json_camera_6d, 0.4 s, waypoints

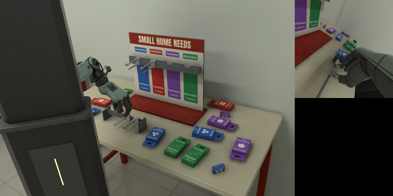R -119 65 1299, 13 84 53, 81 21 -54, 22, tips 20 35 148, 31 77 150, 8 77 149, -13 48 79. Base. Camera 1522, -9 -88 -47
{"arm": {"position": [-0.119, 0.065, 1.299], "rotation": [0.567, -0.503, 0.652, 0.812, 0.213, -0.543], "gripper": 0.022, "thumb": [0.020, 0.035, 0.148], "index": [0.031, 0.077, 0.150], "middle": [0.008, 0.077, 0.149], "ring": [-0.013, 0.048, 0.079]}, "base": [0.000, 0.000, 0.000]}

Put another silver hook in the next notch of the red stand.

{"arm": {"position": [-0.116, 0.096, 1.316], "rotation": [0.561, -0.505, 0.656, 0.817, 0.209, -0.537], "gripper": 0.022, "thumb": [0.020, 0.035, 0.148], "index": [0.031, 0.077, 0.150], "middle": [0.008, 0.078, 0.150], "ring": [-0.013, 0.048, 0.080]}, "base": [0.000, 0.000, -0.001]}
